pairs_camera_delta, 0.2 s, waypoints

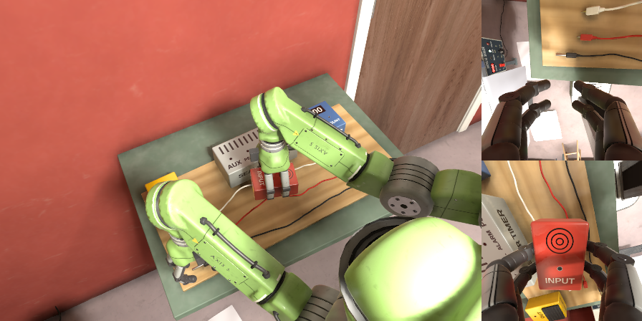R 81 51 1002, 7 60 80, 17 78 -60, 64, tips 18 -42 146, 18 38 146, -18 37 146, -18 -43 147. L -87 222 856, 8 60 80, 88 -42 22, 36, tips 18 26 147, 18 -26 147, -18 -26 147, -18 26 147. Base. Camera 956, -8 -60 -80

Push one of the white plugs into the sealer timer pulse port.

R: position x=+39 y=-20 z=-2 rotation rx=-0.1 ry=+0.3 rz=-0.2 grip=-15 thumb thumb_x=+0 thumb_y=+22 thumb_z=-4 index index_x=+0 index_y=-31 index_z=-8 middle middle_x=+0 middle_y=-30 middle_z=-8 ring ring_x=+0 ring_y=+31 ring_z=-6 | L: position x=-1 y=-4 z=+4 rotation rx=+0.3 ry=+2.1 rz=+2.8 grip=-1 thumb thumb_x=+0 thumb_y=-1 thumb_z=+0 index index_x=+0 index_y=+0 index_z=-1 middle middle_x=+0 middle_y=+0 middle_z=-1 ring ring_x=+0 ring_y=+0 ring_z=-1 | base forward=+0 left=+0 turn_left=+0.0
